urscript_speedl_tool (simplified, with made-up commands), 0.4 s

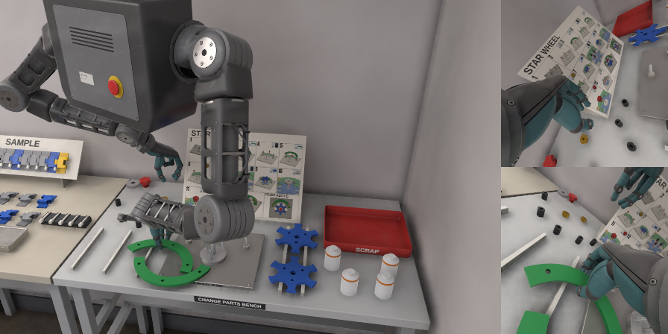R -279 848 1075, 0 100 0, 14 0 99, 25, tips 15 27 124, 24 66 125, 6 67 125, -10 40 64. L -277 719 1263, 0 100 0, -84 0 -55, 25, tips 15 -27 124, 24 -67 126, 7 -67 125, -10 -40 66. Base. Camera 860, 0 48 88, 100 0 0

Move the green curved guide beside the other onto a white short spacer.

right: speedl(in_tool([-0.015, 0.008, -0.166, 0.02, -0.01, -0.09]), a=5)
right: rq_move(229)
right: set_thumb([0.000, 0.000, 0.000])
right: set_index([0.001, -0.003, 0.000])
right: set_middle([0.000, 0.000, 0.000])
right: set_ring([0.000, 0.000, -0.012])
left: speedl(in_tool([0.000, 0.000, 0.000, 0.00, 0.00, 0.00]), a=5)
left: rq_move(188)
left: set_thumb([0.000, 0.000, 0.000])
left: set_index([0.000, 0.000, 0.000])
left: set_middle([0.000, 0.000, 0.000])
left: set_ring([0.000, 0.000, 0.000])
set_base([0.000, 0.000, 0.000])
